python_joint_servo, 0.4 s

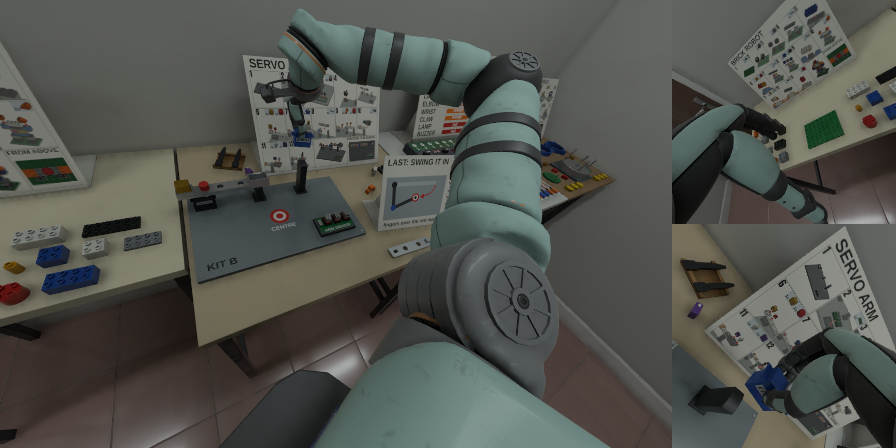R joints 121 95 -102 107 -132 93 -146, 537 -420 983, -16 -13 -98, 88 -46 -8, 15, tips 13 26 104, 17 53 105, 3 53 106. L joints 106 89 -54 118 123 -107 90, 492 252 1102, 0 0 -100, -100 0 0, 81, tips 13 10 103, 18 -89 104, 3 -90 105. Torso joints 155. Base. Head -49 41. Camera 174 -64 1263, 32 -57 -75, -73 -65 18
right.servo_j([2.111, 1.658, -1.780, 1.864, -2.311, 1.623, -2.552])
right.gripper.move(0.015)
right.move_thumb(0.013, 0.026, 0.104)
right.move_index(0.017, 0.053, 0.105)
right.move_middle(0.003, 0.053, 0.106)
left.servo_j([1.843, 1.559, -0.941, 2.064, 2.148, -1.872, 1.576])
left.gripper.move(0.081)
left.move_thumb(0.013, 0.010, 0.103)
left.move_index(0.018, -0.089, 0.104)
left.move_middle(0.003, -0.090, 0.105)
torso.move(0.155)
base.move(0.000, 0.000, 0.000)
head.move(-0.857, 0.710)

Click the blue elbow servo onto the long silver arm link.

right.servo_j([2.033, 1.462, -1.719, 1.857, -2.245, 1.528, -2.466])
right.gripper.move(0.000)
right.move_thumb(0.013, 0.042, 0.098)
right.move_index(0.017, 0.044, 0.102)
right.move_middle(0.003, 0.046, 0.103)
left.servo_j([1.845, 1.560, -0.940, 2.065, 2.150, -1.873, 1.577])
